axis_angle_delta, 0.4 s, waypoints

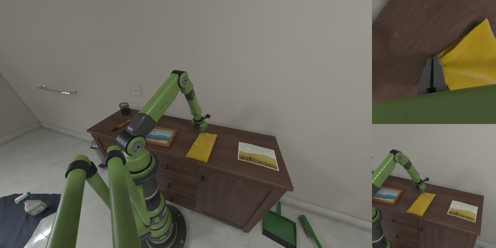R 466 217 4, 33 11 -94, 32 -95 0, 2. Camera 38 -400 604, 35 74 -57, 90 -43 0

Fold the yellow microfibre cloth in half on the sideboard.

position: 0.6 1.4 -0.1; rotation: 0.74 -0.05 0.67 0.2; gripper: 0.0
